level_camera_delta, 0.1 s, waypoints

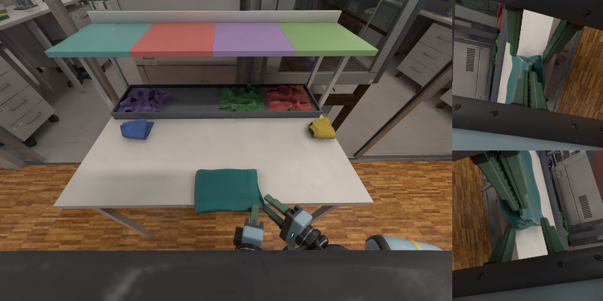R 131 507 186, -61 25 75, 0 -95 31, 41. L 89 504 167, 24 30 92, -1 95 -31, 3. Base. Head 0 52. Camera 1338, 0 78 62, 100 0 0

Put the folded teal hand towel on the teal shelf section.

R496496501500500500493 L500500500499500500497 B500500500 E500500
